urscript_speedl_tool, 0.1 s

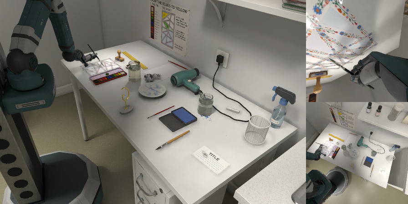R -372 655 1439, 68 1 73, -53 69 49, 3, tips 15 37 124, 24 54 126, 7 55 125. Base. Camera 717, 0 58 81, 100 -1 0

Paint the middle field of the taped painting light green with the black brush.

speedl(in_tool([-0.037, 0.027, 0.026, -0.05, -0.06, -0.01]), a=5)
rq_move(255)
set_thumb([0.000, 0.000, 0.000])
set_index([0.000, 0.000, 0.000])
set_middle([0.000, 0.000, 0.000])
set_base([0.000, 0.000, 0.00])
